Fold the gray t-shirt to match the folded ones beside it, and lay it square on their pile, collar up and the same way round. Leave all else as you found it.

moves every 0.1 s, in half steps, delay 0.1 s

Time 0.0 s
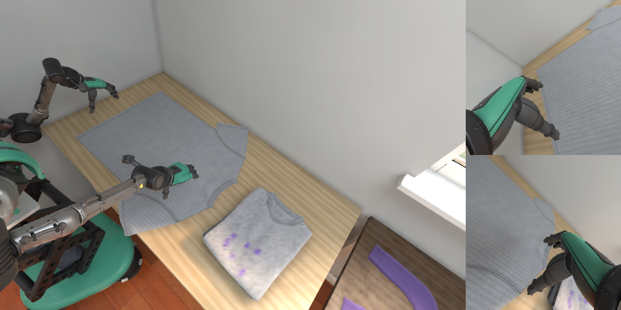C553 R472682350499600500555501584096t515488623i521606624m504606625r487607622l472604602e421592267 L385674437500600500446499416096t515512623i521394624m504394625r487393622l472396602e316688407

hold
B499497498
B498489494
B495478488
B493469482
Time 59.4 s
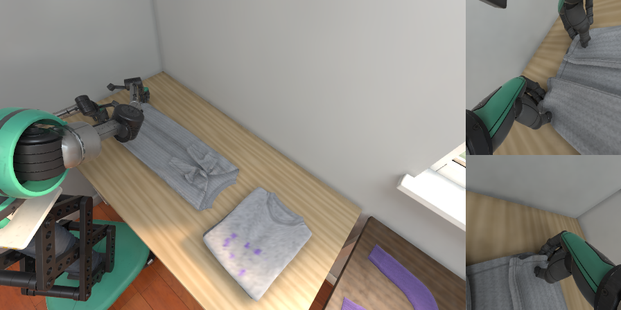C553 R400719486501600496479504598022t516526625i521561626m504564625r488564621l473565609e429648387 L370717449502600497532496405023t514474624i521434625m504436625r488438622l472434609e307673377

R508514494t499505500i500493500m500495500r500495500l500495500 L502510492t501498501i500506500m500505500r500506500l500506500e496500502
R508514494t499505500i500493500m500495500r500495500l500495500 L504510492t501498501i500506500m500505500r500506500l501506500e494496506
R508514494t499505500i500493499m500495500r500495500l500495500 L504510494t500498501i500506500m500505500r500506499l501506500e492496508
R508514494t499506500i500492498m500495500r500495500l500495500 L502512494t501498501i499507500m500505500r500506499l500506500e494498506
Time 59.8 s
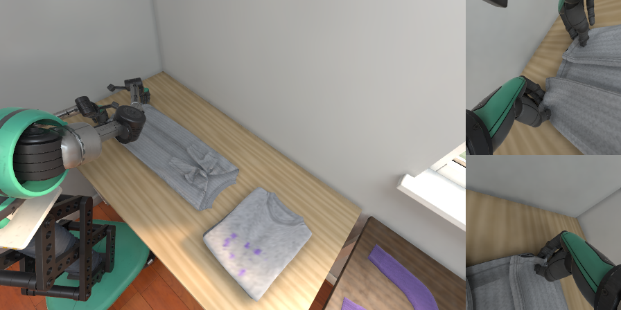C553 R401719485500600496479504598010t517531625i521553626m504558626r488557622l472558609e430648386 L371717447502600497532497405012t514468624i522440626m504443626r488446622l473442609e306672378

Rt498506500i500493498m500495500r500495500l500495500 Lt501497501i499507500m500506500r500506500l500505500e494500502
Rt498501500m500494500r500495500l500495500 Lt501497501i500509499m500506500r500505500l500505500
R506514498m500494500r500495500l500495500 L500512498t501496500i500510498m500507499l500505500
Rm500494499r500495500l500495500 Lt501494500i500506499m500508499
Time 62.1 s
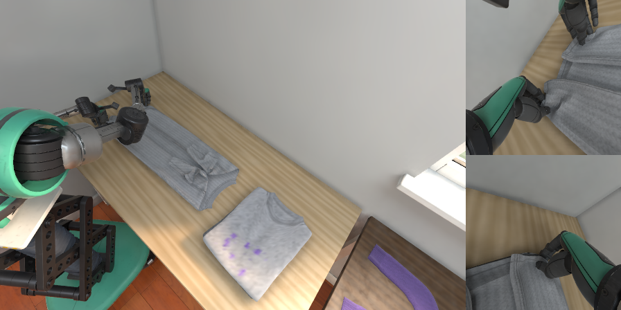C553 R402718485501600497478503598000t517537624i521551626m505550625r487547622l472548609e434649384 L371716447501600497531497405001t515463625i522447626m505448627r487453622l472451609e306672378

R502468498508500502500i498480491e528488491 L502468496508502502500m500513493
R504458496510500502500 L502460494510504502500
R504448492512500502500 L506450492512506504500
R508440490514498502500m499491496 L510440490514506504500
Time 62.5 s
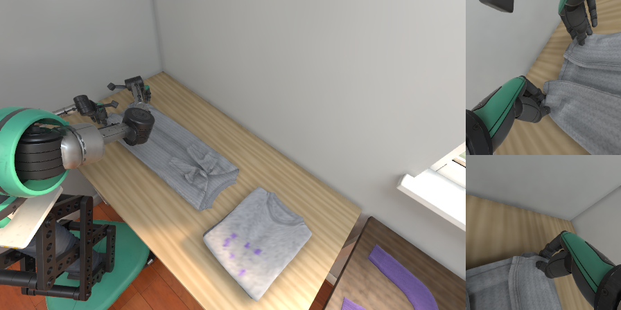C553 R403711484500600503478497598000t517537624i521551626m505550625r487547622l472548609e441647381 L371709446499600503529503404001t515463625i522447626m501448627r487453622l472451609e304671379

R514432486516498504500 L514432488516506504500
R518428482518498504500t502531486 L518428484518508504500
R523424477520500504500m502492496 L525424477520508506500e506488514
R529420473520498506500t502531485i497479490 L529422473520508506500e510486516
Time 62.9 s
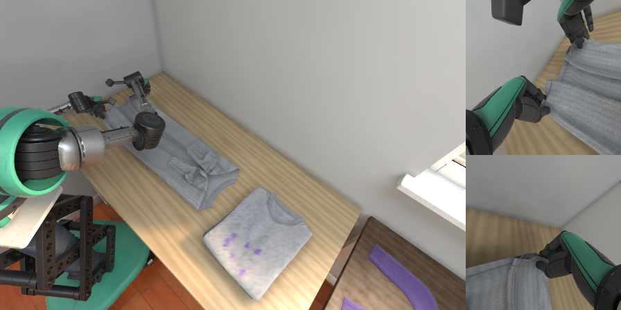C553 R406697482497599515478485596000t517538624i522551626m502548625r488547622l472548609e452644374 L374695444497599515524515404001t515463625i522447626m501448627r487453622l472451609e305670381

R535420469520498506500 L535420469520508504500e518484514
R539424465520498506500t502531485 L539424465520508504500e522480519
R541432461520498504500 L541430463520508504500e519466532
R543438461518498504500 L541438463520508504500e519454542
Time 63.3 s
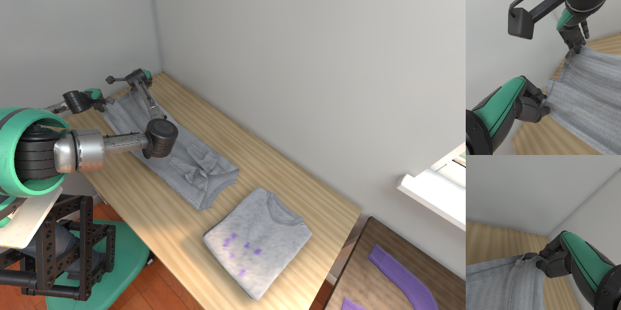C553 R414679475493595531478468592000t517538624i522551626m504548625r488547622l472548609e464640363 L383678437494595531517532407000t515463625i522447626m501448627r487453622l472451609e308665385

R543444463518498504500 L543444463518508502500e521448543
R543450465516498504500 L541452463516506502500e527446537
R539460467514500504500 L535460467514504502500e527450531
R533468471512500504500 L531466471512504502500e525456523
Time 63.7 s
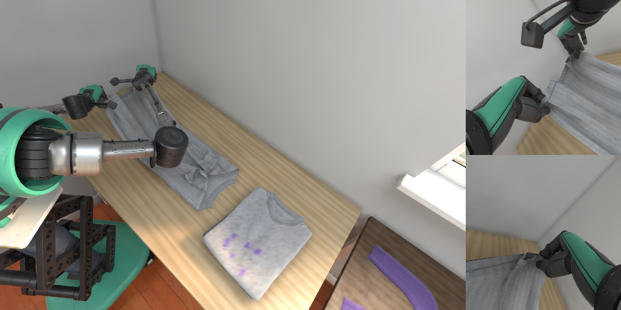C553 R421669469490591541478458588000t517538624i522551626m504548625r488547622l472548609e472634351 L390668431494591542513542410000t515463625i522447626m501448627r487453622l472451609e314654393

R525478477508498502500 L525476479508504502500e522470513
R518482484506498502500 L520482484506504500500e518484504
R510490490 L510492492e510494500
hold
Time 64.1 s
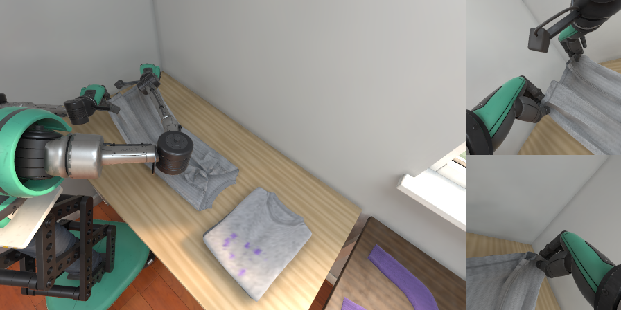C553 R426665464488588546478452585000t517538624i522551626m504548625r488547622l472548609e475630345 L395663427495588548510548413000t515463625i522447626m501448627r487453622l472451609e317650394

R500498500
hold
hold
L500498498
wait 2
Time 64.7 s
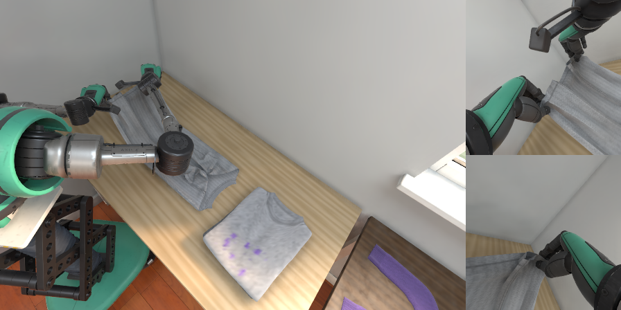C553 R427665464488588546478452585000t517538624i522551626m504548625r488547622l472548609e475630345 L395663426495588547510548413000t515463625i522447626m501448627r487453622l472451609e317650394

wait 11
B499499500
B497496500
B494492500
B491487500
B488482500
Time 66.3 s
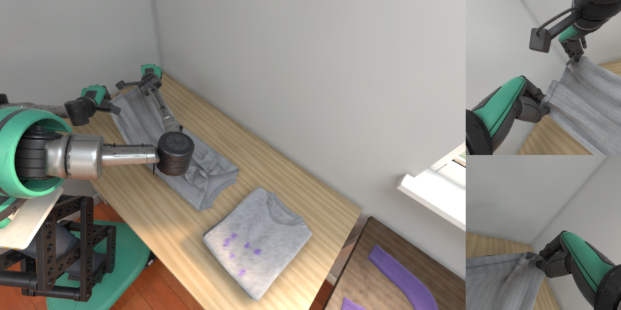C553 R429665462488588546478452585000t517538624i522551626m504548625r488547622l472548609e478630343 L398663424495588547510548413000t515463625i522447626m501448627r487453622l472451609e320650392

B485477500
B482473500
B479469500
B477466500
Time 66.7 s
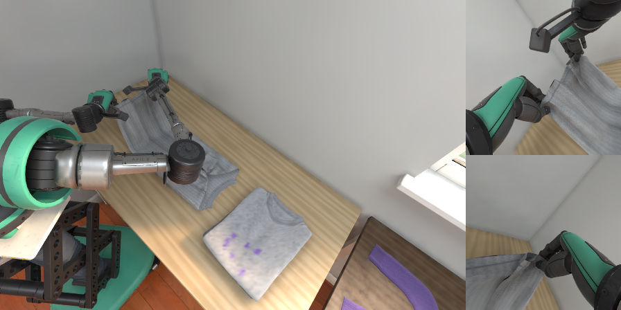C553 R439665454488588546478452585000t517538624i522551626m504548625r488547622l472548609e488630335 L408663416495588547510548413000t515463625i522447626m501448627r487453622l472451609e330650384

B475464500
B473462500
B472460500
B472458501
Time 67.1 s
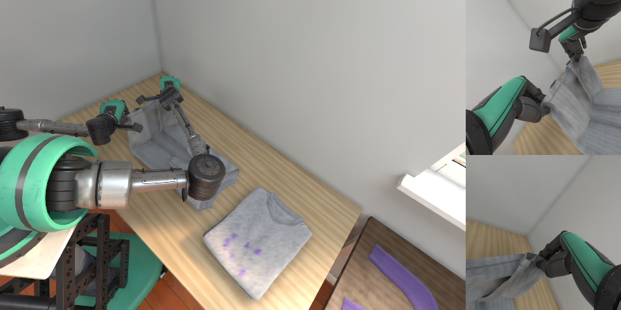C553 R452665444488588546478452585000t517538624i522551626m504548625r488547622l472548609e502630323 L421663406495588547510548413000t515463625i522447626m501448627r487453622l472451609e345650372

B472458501
B472459500
B472460500
B473461500
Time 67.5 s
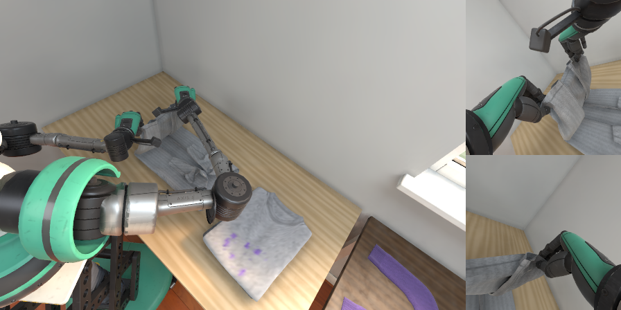C553 R470665429488588546478452585000t517538624i522551626m504548625r488547622l472548609e518630310 L439663391495588547510548413000t515463625i522447626m501448627r487453622l472451609e361650359

B475463500
B477466500
B479470500
B482474500
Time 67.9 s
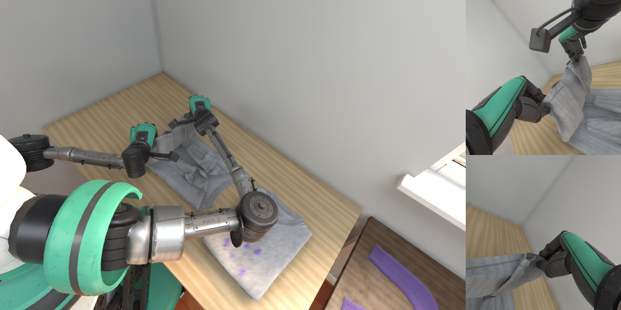C553 R484665418488588546478452585000t517538624i522551626m504548625r488547622l472548609e532630299 L452663380495588548510548413000t515463625i522447626m501448627r487453622l472451609e374650348

B485477500
B487481500
B490486500
B494492500
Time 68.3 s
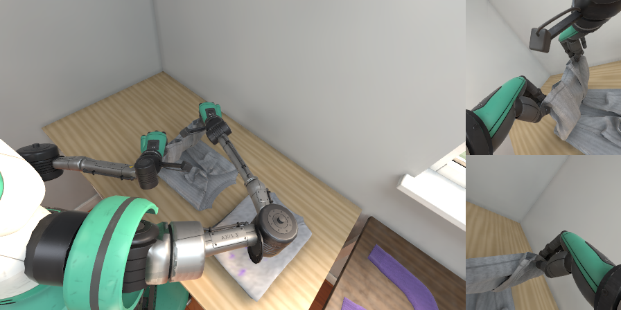C553 R490665413488588546478452585000t517538624i522551626m504548625r488547622l472548609e539630293 L459663375495588548510548413000t515463625i522447626m501448627r487453622l472451609e382650342

hold
hold
hold
hold
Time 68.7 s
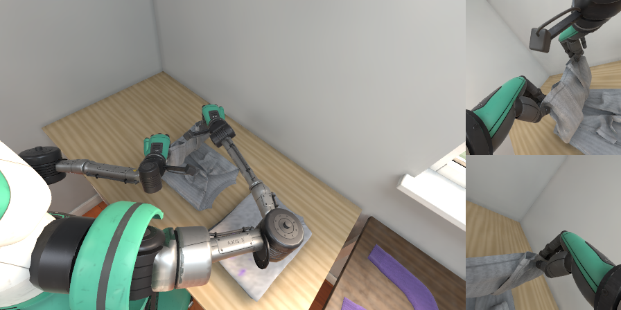C553 R491665412488588546478452585000t517538624i522551626m504548625r488547622l472548609e540630293 L460663374495588547510548413000t515463625i522447626m501448627r487453622l472451609e382650342

hold
hold
hold
hold
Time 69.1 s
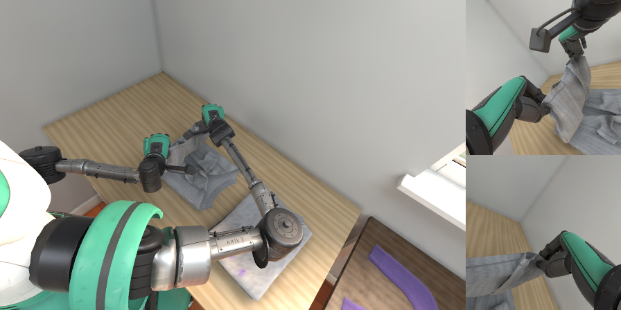C553 R492665412488588546478452585000t517538624i522551626m504548625r488547622l472548609e540630293 L460663374495588548510548413000t515463625i522447626m501448627r487453622l472451609e382650342

hold
hold
hold
R504504496 L504504496500502500500
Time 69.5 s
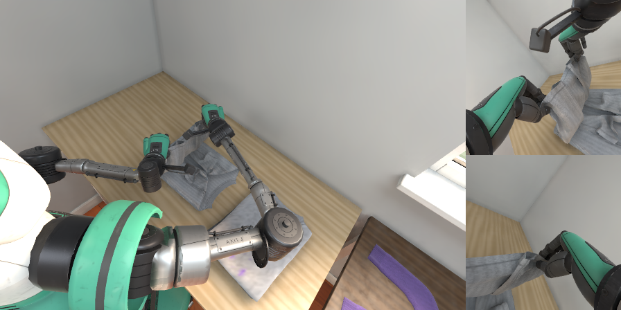C553 R491665412488588546478452585000t517538624i522551626m504548625r488547622l472548609e540630293 L460663374495588548510548413000t515463625i522447626m501448627r487453622l472451609e382650342

R508510494 L508510494498504500500e502492504
R516516488 L514518488498504500500e506486506
R522524483498502498500 L520522482496506500500e510492502
R529532477496502498500 L529530477494510500500
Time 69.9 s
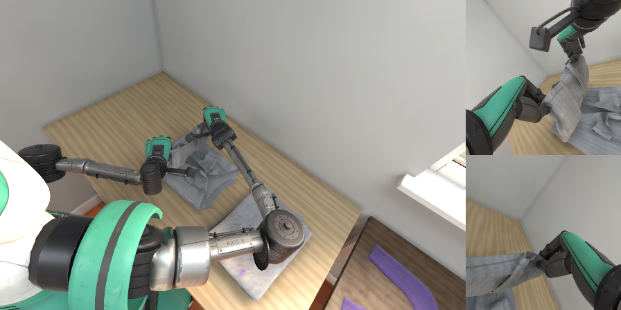C553 R494668410489588546478453585000t517538624i522551626m504548625r488547622l472548609e541629290 L463666372496589546507547412000t515463625i522447626m501448627r487453622l472451609e383649342

R533538475 L533538475494512500500
R539548473496500500500 L535548471494512500500
R541558471494502500500 L539556469492514498500
R541564471494502500500 L539564469490516498500
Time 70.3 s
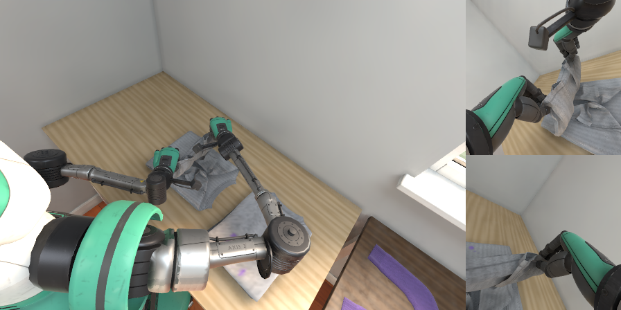C553 R503679403490590543479456587000t517538624i522551626m504548625r488547622l472548609e542627285 L472678365501591541498541409000t515463625i522447626m501448627r487453622l472451609e386652339

R537568473494502498500 L537568471490516500500
R535570475 L531570475490516500500
R529572479496502498500 L529570477492514500500
R526570483494502500500 L524570481492514500500e501530472
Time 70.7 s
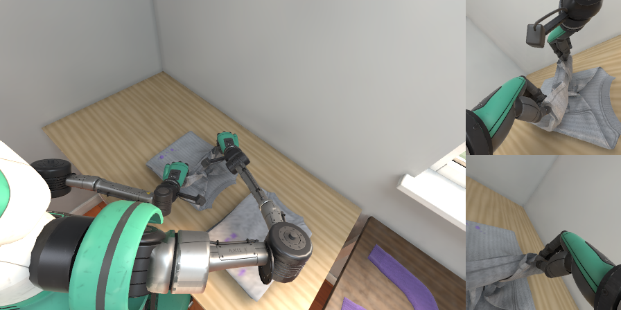C553 R510694398491591540479459589000t517538624i522551626m504548625r488547622l472548609e542628282 L479692360504593536488536407000t515463625i522447626m501449627r488453622l472451609e388657334

R520566486494502500500 L520566484492514500500
R516558488 L512558488492512500500e495528476
R510550492496500498500 L508550490494510500500e495528476
R510540496 L506542494496508500500e494522480
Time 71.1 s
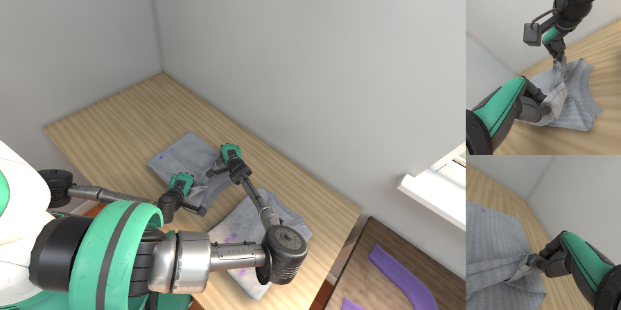C553 R513705396491592537480462590000t517538624i522551626m504548625r488547622l472548609e541633283 L481703358506595531482531407000t516463625i522447626m501449627r488453622l472451609e388663329

R508532498498502498500 L506534496496508502500
R504526496 L504524498
R502516498 L502516498498504500500
hold
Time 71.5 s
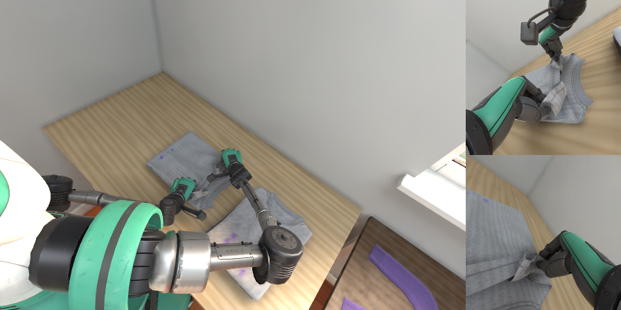C553 R514710395492593536480463591000t517538624i522551626m504548625r488547622l472548609e540636283 L483709357507596529478529407000t516463625i522447626m501449627r488453622l472451609e388665327

R500502500
hold
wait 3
R504506502i497480491l500501500 L500506498t503468485
R506512504t500519492i498491496m500501498r499508501l498507501 L502514498t502479491i498511495m503504496r499492501l498493501
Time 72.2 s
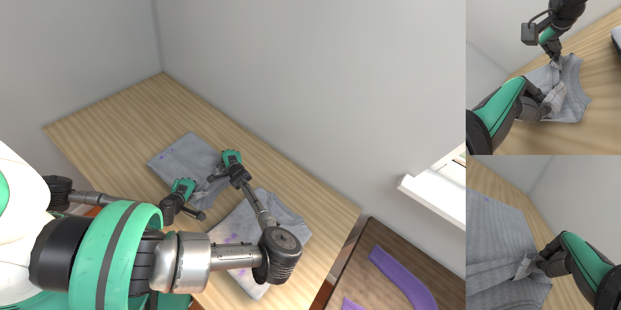C553 R514711395493593536480463591000t517538624i522551626m504548625r488547622l472548609e540636283 L482709357507596529478529407000t516463625i522447626m501449627r488453622l472451609e387665327

R508514504t499496499i500511501m500513501r499518501l498520502 L502516496500502500500t500503498i499490500m502487499r499480502l498483502
R508510502t498479500i500526500m500524500r499528501l500527501 L504512496500504500500t499520500i499477499m500474500r499469502l500471500e498510490
R508508498t498474501i500526499m500527500r500521500l501521500 L504506496500506500500t499525501i499478499m501478500r500479500e496512486
R506504494t499474500r501511499 L506502494t499522501i499482498m501487499r501490498l502487498e498512486
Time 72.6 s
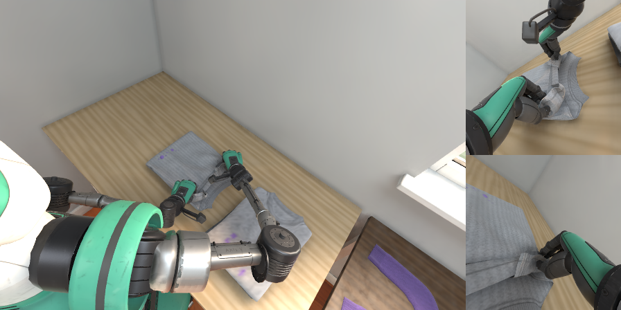C553 R516714396493593536480463591032t515524624i521572626m504570625r486572623l471574611e540637284 L483712356507596528475529408033t515477624i521428626m502428626r486426624l471425610e387667325

R506500492t500483499i500507499m500509500r501507499l501507498 L508498492500504500500t500509500i500492499m502493499r501495498l501494499
R508498488498500500500t500493499l501505499 L508498490500504500500t500502500i500498500m501496500
R510494488496500500500t500502500l501504499 L510496488500506500500t500499500m500497500
R512494488496500500500t500506501 L510494488498506500500
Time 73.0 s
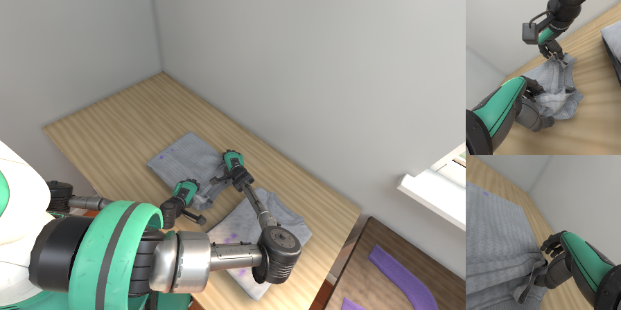C553 R517713394493593536480464591055t515509623i521579625m504579625r487578622l472580609e541634284 L485712355508596528473529408049t515486624i521421625m504422626r487422622l472420609e388667324

R510494488496500500500t500506501 L510492488498506500500
R510492486496500500500 L510492488496504500500
R510488488494500498500 L510490488496504502500
R512484488492500498500 L510486490496504502500
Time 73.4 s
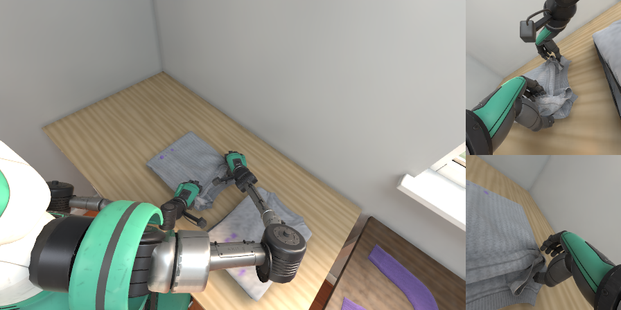C553 R520712391493594532480467592049t515515624i521579625m504579625r487579622l472581609e542629283 L487710352509596525469527409048t515485624i521421626m504421625r487421622l472419609e389667323

R508480490490500498500 L510480492494504502500
R508476492490500498500e506456510 L508476494494502502500
R504470498490500498500 L504468498492500502500e510484512
R502460504488500498500 L502462502492498502500e508480518
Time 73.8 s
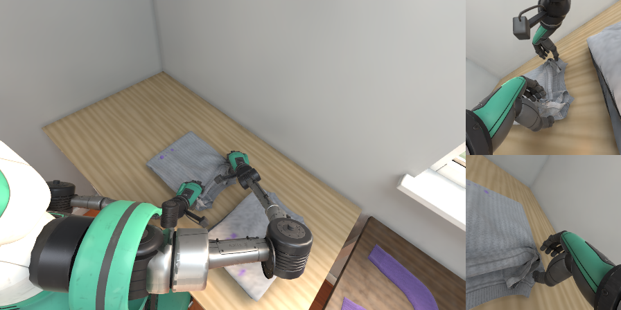C553 R522707390495596526479473594048t515515624i521579625m504579625r487579622l472581609e543621285 L489706351508597521467522408048t515485624i521421626m504421625r487421622l472419609e391665324

R496458508488500498500 L498460506492498504500
R492458512490498500500 L494462508494496504500
R492462516492500500500 L492464512496496502500
R490470516494500500500 L490472512498496500500e498484518
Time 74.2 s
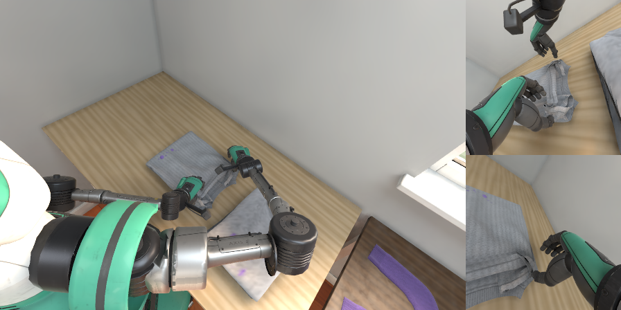C553 R521699392496598519479480596048t515515624i521579625m504579625r487579622l472581609e543618285 L488698352506598517469518407048t515485624i521421626m504421625r487421622l472419609e391663327

R492482512 L492484510498496500500
hold
hold
hold
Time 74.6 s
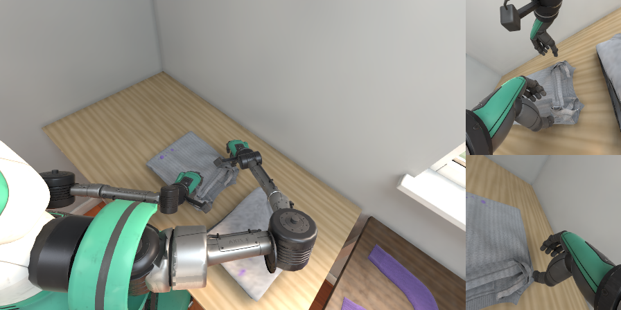C553 R520697393496598518479482596048t515515624i521579625m504579625r487579622l472581609e543618286 L487696353506599516470517406048t515485624i521421626m504421625r487421622l472419609e391661329

hold
hold
B502502500
B508510500
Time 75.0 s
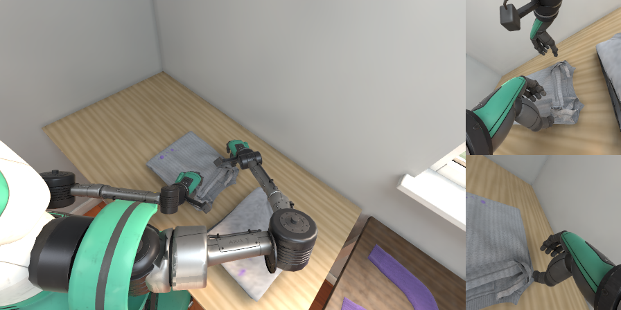C553 R520697393496598518479481596048t515515624i521579625m504579625r487579622l472581609e543618287 L487696353505599516470517406048t515485624i521421626m504421625r487421622l472419609e391661329

B518522500
R494500506498500498500 B527532500
R490498510 B530536500
B528533500
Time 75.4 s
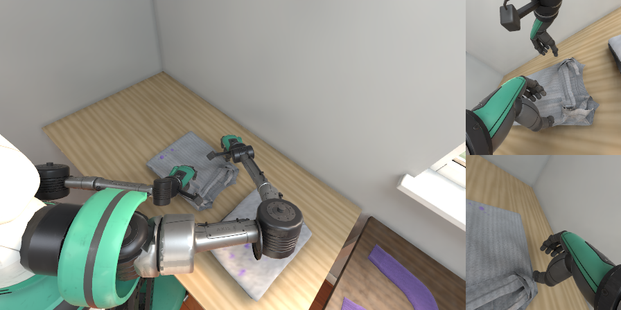C553 R507697406496598517479482596048t515515624i521579625m504579625r487579622l472581609e532618297 L474696366506599516471517406048t515485624i521421626m504421625r487421622l472419609e380661339

B520524500
B510511500
hold
hold
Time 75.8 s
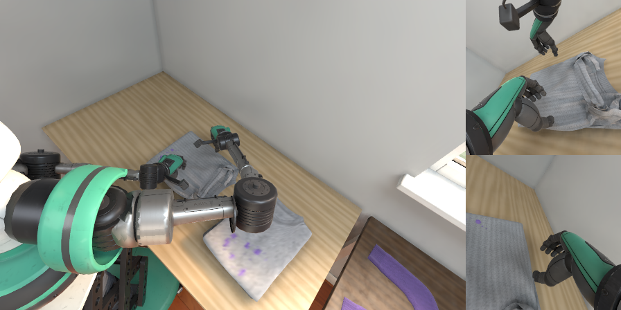C553 R504696409496598517479482596048t515515624i521579625m504579625r487579622l472581609e527618303 L471696369506599516470517406048t515485624i521421626m504421625r487421622l472419609e375661345

hold
R494500504
hold
hold
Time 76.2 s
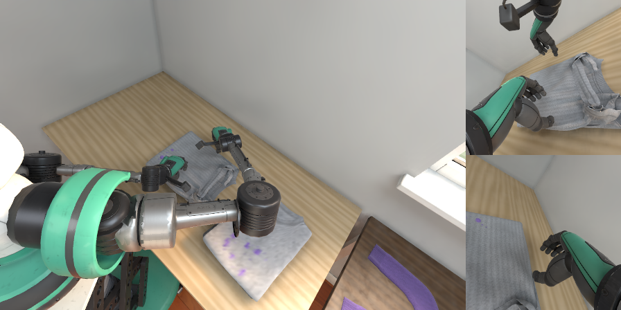C553 R503697410496598517479482596048t515515624i521579625m504579625r487579622l472581609e526618303 L470696370506599516471517406048t515485624i521421626m504421625r487421622l472419609e375661345

hold
hold
hold
hold
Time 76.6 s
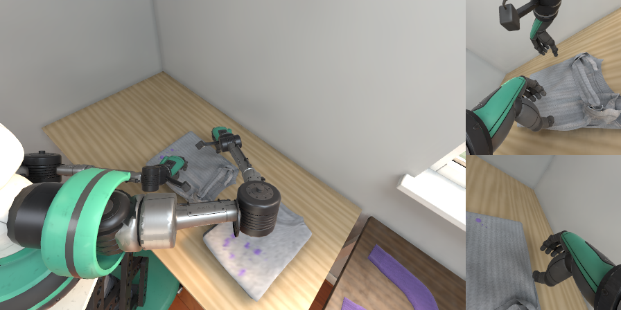C553 R504697409496598518479482596048t515515624i521579625m504579625r487579622l472581609e527618303 L471696369505599516470517406048t515485624i521421626m504421625r487421622l472419609e375661345

R494500504500498500500t500502500i500499500m500499500r500499500l500499500 L494500504500498500500t500499500i500501500m500501500r500501500l500501500
R492500506500496500500t500507500i499496500m500498500 L492500506500494500500e498492510
R490498510498494500500t500502500i500499500m500499500 L490500508500492500500e498486514
R486498514498492500500t500499500 L488498510500490500500e498488514
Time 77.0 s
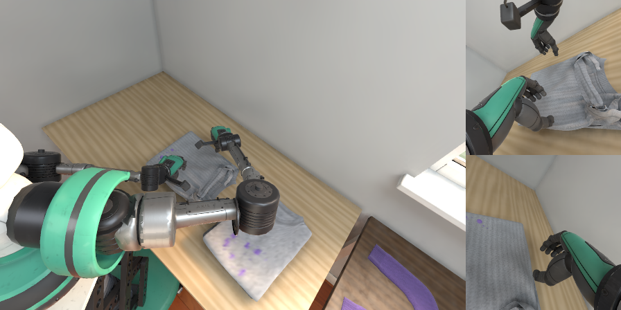C553 R502697410496598517477483596042t515519624i521576625m504577625r487578622l472580609e526618304 L469696370505599516473517405047t515484624i521422626m504422625r487422622l472420609e374659347

R480498518498490500500i500501500 L482498514498486500500e498494508
R475502521498488500500 L476502517498484502500e496498504
R469500527498484498500 L471500523498480500500e494492508
R463502531496482498500 L465502525496476500500e494486516
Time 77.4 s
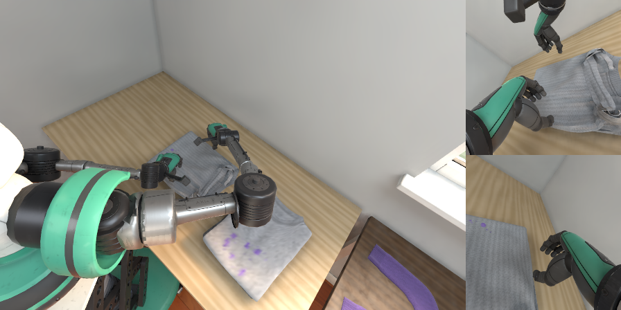C553 R498697415495599515468484593046t515516624i521577625m504578625r487578622l472580609e525619310 L465696374503599515484516403047t515484624i521422626m504422625r487422622l472420609e373658348

R457504535496480498500 L461502531496470500500e494490514
R453506539494478498500 L457504535496468502500e494490514
R449506543494478496500 L453504541494466502500e491480522
R447504545494478496500 L449506543494464500500e487474526
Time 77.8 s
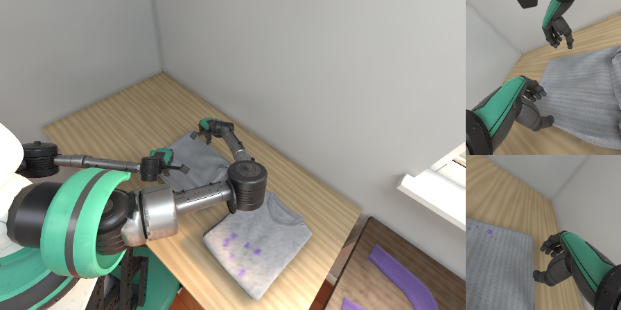C553 R487698424495599510452489587046t515516624i521577625m504578625r487578622l472580609e520621321 L455697382499599512509512401047t515484624i521422626m504422625r487422622l472420609e372655352

R445510545492476496500 L447508545492462500500e485478524
R443514547492476494500 L447508545492462500500e485478522
R445520543490478494500 L447514545490464498500e483474524
R449518541492482494500 L451516545490466496500e484478520
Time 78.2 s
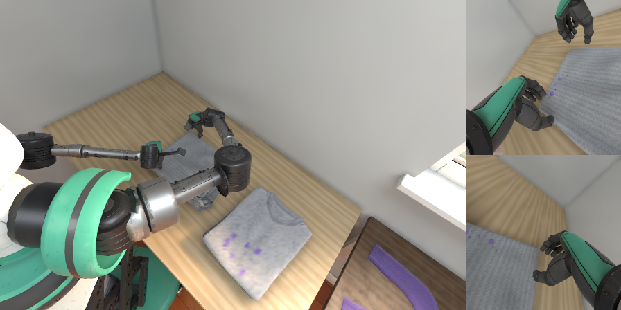C553 R477701432497600503440496580046t515516624i521577625m504578625r487578622l472580609e511625335 L445699389499600506532506405047t515484624i521422626m504422625r487422622l472420609e368651357

R457522533492486494500 L455520541490470496500e484486516
R465524527494488494500 L463520533490476498500e488490512
R476522519496490494500 L469518527492482498500e488494508
R482522514498492496500 L476520519494486498500e490500502
